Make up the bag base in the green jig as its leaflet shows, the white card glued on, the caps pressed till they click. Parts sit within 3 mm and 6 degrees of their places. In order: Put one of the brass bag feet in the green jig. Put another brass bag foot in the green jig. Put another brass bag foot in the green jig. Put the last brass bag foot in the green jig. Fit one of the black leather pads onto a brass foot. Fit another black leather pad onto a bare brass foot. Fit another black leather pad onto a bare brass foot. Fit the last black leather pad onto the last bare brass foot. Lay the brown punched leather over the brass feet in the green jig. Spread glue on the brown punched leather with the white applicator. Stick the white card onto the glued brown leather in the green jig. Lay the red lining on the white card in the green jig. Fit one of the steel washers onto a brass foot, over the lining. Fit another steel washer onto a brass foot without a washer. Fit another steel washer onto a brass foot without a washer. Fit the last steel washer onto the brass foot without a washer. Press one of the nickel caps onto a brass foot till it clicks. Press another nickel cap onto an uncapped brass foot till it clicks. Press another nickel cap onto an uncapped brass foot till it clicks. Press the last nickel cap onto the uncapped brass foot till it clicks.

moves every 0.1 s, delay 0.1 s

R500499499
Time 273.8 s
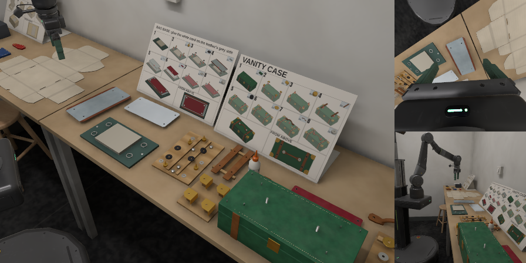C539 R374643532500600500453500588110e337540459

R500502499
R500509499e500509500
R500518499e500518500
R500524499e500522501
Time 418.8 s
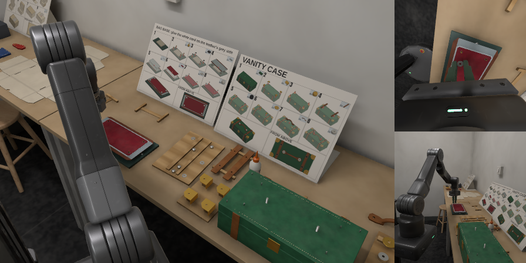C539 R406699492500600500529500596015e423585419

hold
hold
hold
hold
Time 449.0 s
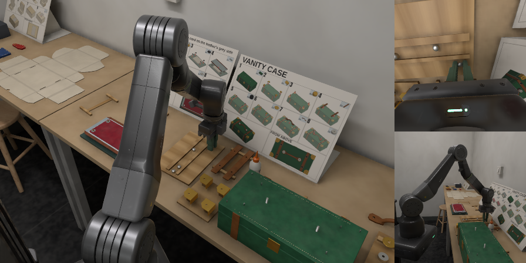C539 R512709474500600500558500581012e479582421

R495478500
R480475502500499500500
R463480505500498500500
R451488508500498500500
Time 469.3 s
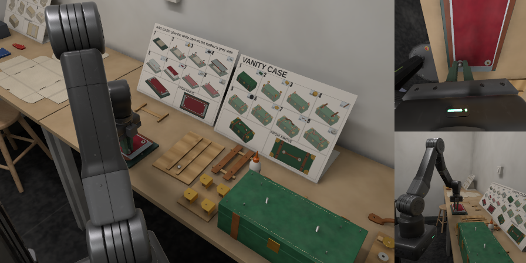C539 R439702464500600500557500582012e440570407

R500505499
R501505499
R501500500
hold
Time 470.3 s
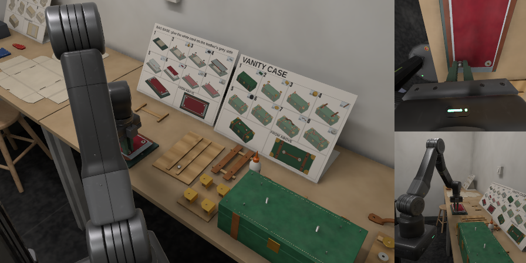C539 R439703464500600500557500582012e439571408

hold
hold
hold
hold
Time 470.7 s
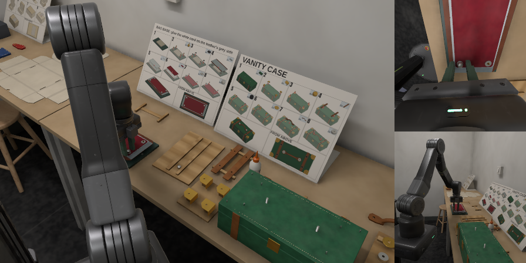C539 R439703464500600499557500582025e439571408

R500499499
R503493498
R508486497
R521487493
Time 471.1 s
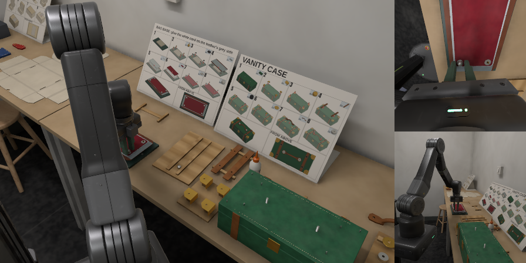C539 R440701464500600499557500582019e440570407

R535494489
R544498486
R548499485500501500500
R548499484
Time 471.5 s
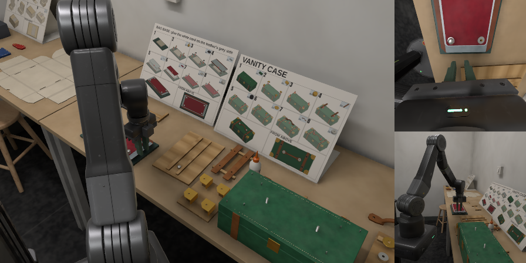C539 R455699459500600500557501582019e447567404

R548500484
R546500485500501499500
R543501486
R531506490
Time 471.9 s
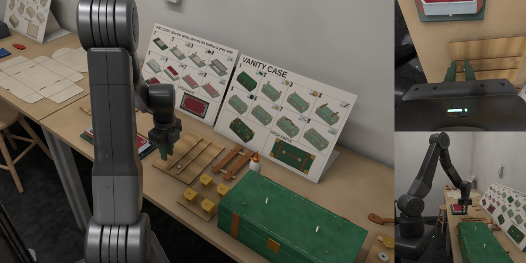C539 R476699453500600500558500581019e457565402

R517512494
R506510498
R501504498
R500500499501500500500
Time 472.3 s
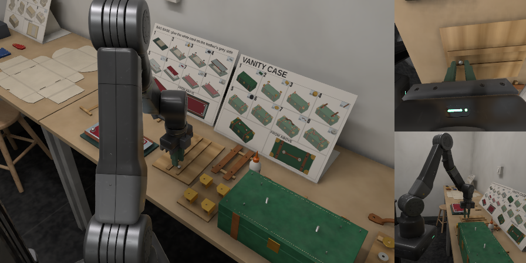C539 R482703451500600499558500581019e462567404

hold
hold
R500504499
R500509499
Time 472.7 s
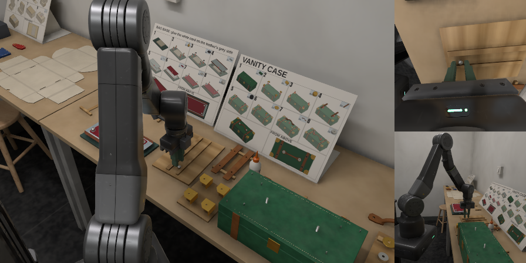C539 R482703451500600500558500581019e462567404

R500511499
R500510499
R500507499
R500504499
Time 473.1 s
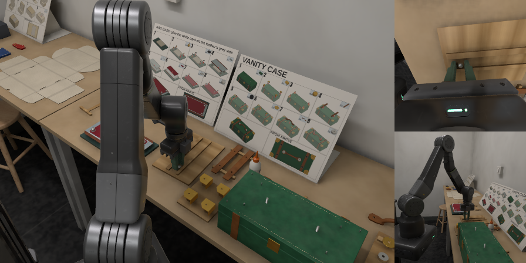C539 R482708451500600500558500581019e462569407

hold
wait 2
R501500499500500500481
hold
hold
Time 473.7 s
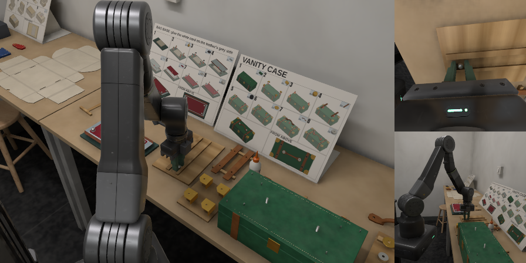C539 R482708451500600500558500581019e463570408

hold
hold
hold
R499496500
R499487500
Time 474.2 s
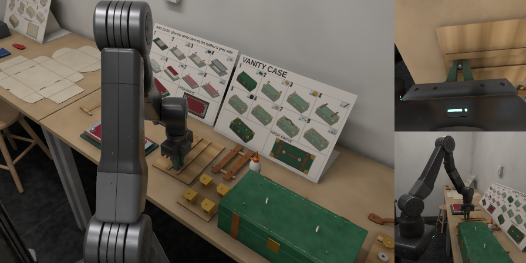C539 R482708451500600500558500581012e463570409

R495479503
R485477511
R474481521
R466490528
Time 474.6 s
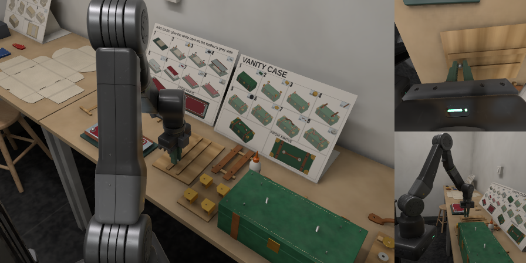C539 R479701453500600500559500581012e460566404

R462497531
R461500532
R462500531
R464499530
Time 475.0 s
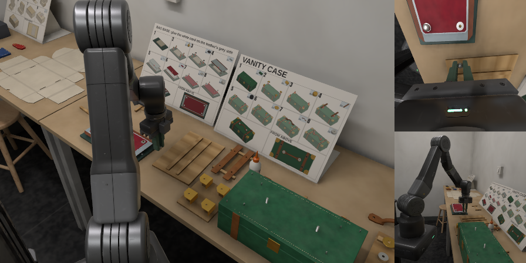C539 R464699466500600500558500581012e452569408

R469500526
R479505517
R489507509
R496504503
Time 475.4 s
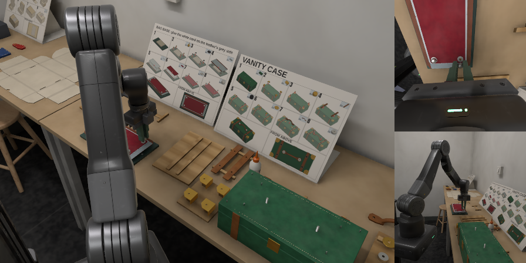C539 R451700477500600500558500581012e446574414

R499501500
hold
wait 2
R501500499
R501502499
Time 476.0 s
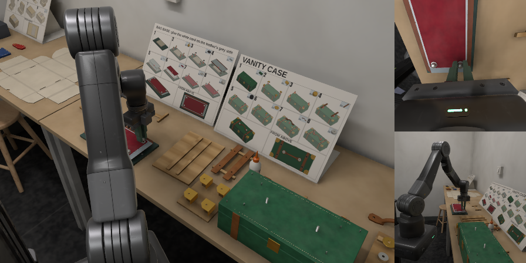C539 R449701478500600500558500581012e445575415

R501504499
R501505499
R501505499
R500505499
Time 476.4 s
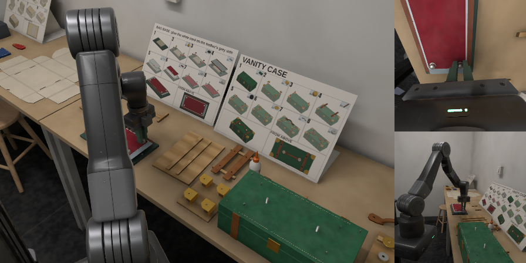C539 R450703478500600500558500581012e445576416

R500505499
R500500499
hold
hold
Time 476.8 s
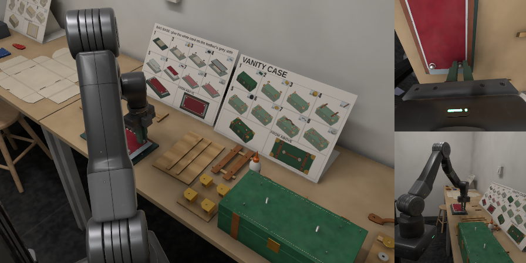C539 R450703478500600500559500581012e445576416

hold
hold
hold
R500500499500500500518
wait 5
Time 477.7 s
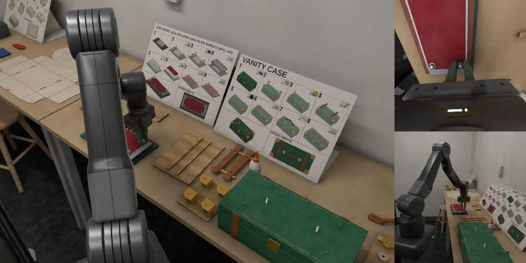C539 R450703478500600500558500581026e445576416

hold
R503493497
R507485492
R515476484
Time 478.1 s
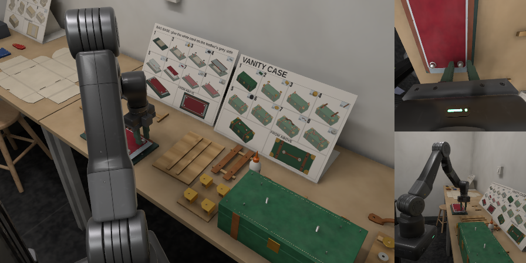C539 R450702478500600500558500581030e445575415

R523469475
R529466469
R531465467
R530465467
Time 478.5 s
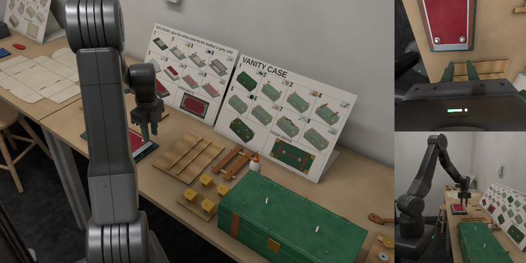C539 R461689467500600500558500581030e451566403

R529466468
R525472473
R519479480
R511487488
